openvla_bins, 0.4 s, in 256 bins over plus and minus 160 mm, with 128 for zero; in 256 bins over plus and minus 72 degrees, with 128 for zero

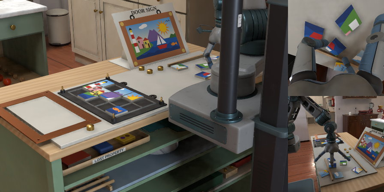R 321 -136 1983, 2 92 38, 93 -16 34, 67, tips 0 -43 157, 124 0 138, 0 43 157, -124 0 138. Base. Camera 1493, -2 -92 -38

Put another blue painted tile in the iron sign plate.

127 143 134 128 127 128 86 128 136 128 128 128 128 128 124 128 128 128 128 128 128 128
